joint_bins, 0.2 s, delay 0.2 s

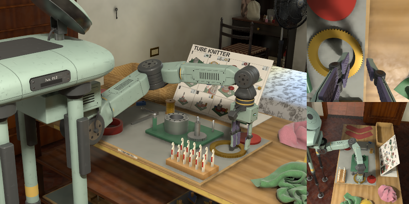R joints -8 106 85 86 75 95 101, 675 -329 57, 0 0 -100, 0 -100 0, 36. Torso joints 581. Base. Camera -648 -1124 763, 69 64 -34, 68 -73 1

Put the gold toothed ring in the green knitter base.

128 127 129 129 129 127 128 76 128 128 128 128
